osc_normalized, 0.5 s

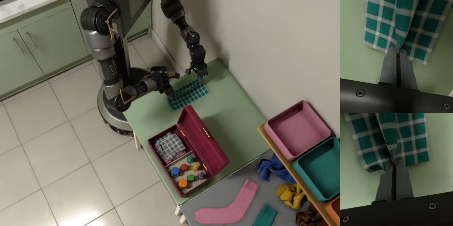R 375 -149 44, 37 -5 -93, 80 -48 35, 3. L 484 30 44, 30 -18 -94, -80 49 -35, 3. Base. Camera 714 -936 1753, -16 37 -91, 89 46 3

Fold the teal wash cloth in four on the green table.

[-0.038, 0.025, -0.101, 0.003, 0.036, -0.004, 0.90, -0.037, 0.021, -0.096, 0.023, 0.031, -0.001, 0.96, 0.000, 0.000, 0.000]
